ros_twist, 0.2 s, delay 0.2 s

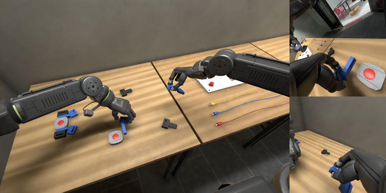R 489 -247 950, -8 49 -87, 98 18 0, 2, tips 13 30 104, 20 45 106, 4 45 105, -9 36 47, -18 35 43. L 457 -35 850, -1 -1 -100, 35 94 -1, 33, tips 13 -17 104, 19 -62 105, 5 -62 105, -9 -36 47, -18 -35 43. Base. Camera 129 -25 1347, 64 -19 -74, -29 -96 0

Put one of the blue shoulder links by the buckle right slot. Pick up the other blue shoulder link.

right_twist: {linear: {x: 0.000, y: 0.000, z: 0.000}, angular: {x: 0.00, y: 0.00, z: 0.00}}
right_gripper: {position: 0.000}
right_thumb: {thumb_x: -0.007, thumb_y: -0.005, thumb_z: 0.000}
right_index: {index_x: -0.001, index_y: -0.010, index_z: -0.007}
right_middle: {middle_x: 0.000, middle_y: 0.000, middle_z: 0.000}
right_ring: {ring_x: 0.000, ring_y: 0.000, ring_z: 0.000}
right_little: {little_x: 0.000, little_y: 0.000, little_z: 0.000}
left_twist: {linear: {x: -0.002, y: 0.000, z: -0.040}, angular: {x: 0.00, y: 0.00, z: 0.00}}
left_gripper: {position: 0.018}
left_thumb: {thumb_x: 0.000, thumb_y: 0.000, thumb_z: 0.000}
left_index: {index_x: 0.000, index_y: 0.000, index_z: 0.000}
left_middle: {middle_x: 0.000, middle_y: 0.000, middle_z: 0.000}
left_ring: {ring_x: 0.000, ring_y: 0.000, ring_z: 0.000}
left_little: {little_x: 0.000, little_y: 0.000, little_z: 0.000}
cmd_vel: {linear: {x: 0.000, y: 0.000}, angular: {z: 0.00}}
